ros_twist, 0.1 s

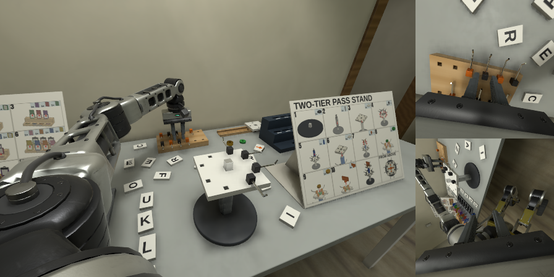R 304 -108 1012, -17 68 -71, 18 -68 -71, 36. L 426 617 818, 0 0 -100, -92 40 0, 26. Base. Head 48 29. Camera 101 68 1156, 58 65 -49, 74 -67 0

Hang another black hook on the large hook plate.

right_twist: {linear: {x: 0.000, y: 0.000, z: 0.000}, angular: {x: 0.00, y: 0.00, z: 0.00}}
right_gripper: {position: 0.036}
left_twist: {linear: {x: 0.003, y: 0.004, z: -0.048}, angular: {x: 0.00, y: 0.00, z: -0.04}}
left_gripper: {position: 0.026}
cmd_vel: {linear: {x: 0.000, y: 0.000}, angular: {z: 0.00}}
head: {pan: 0.00, tilt: 0.00}
